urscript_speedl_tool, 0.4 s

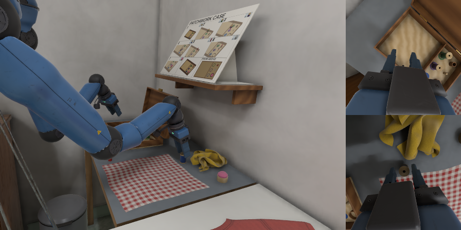R 70 371 846, 30 94 17, 48 0 -88, 44. L -307 297 1173, 30 82 49, 85 0 -52, 39. Base. Camera 420, 2 24 97, 100 -6 0

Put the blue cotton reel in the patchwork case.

speedl(in_tool([-0.014, 0.004, 0.035, 0.00, 0.00, 0.00]), a=5) # right
rq_move(136) # right
speedl(in_tool([0.000, 0.000, 0.000, 0.00, 0.00, 0.00]), a=5) # left
rq_move(148) # left
set_base([0.000, 0.000, 0.000])
